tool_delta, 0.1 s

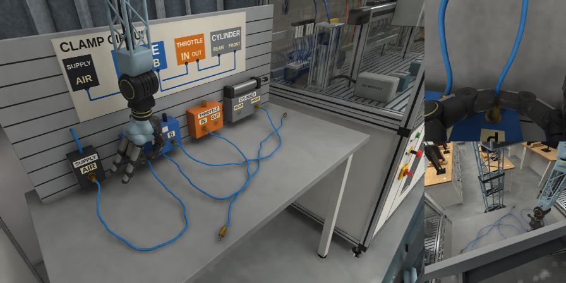R -253 488 730, -13 98 12, -68 0 -73, 0, tips 0 -10 158, 30 102 174, 0 11 161, -30 105 172. Base. Camera 555, -3 51 86, 100 6 0

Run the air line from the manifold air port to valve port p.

R496500500500499500500t500508495i500506496m500485491r500503498 B500500500
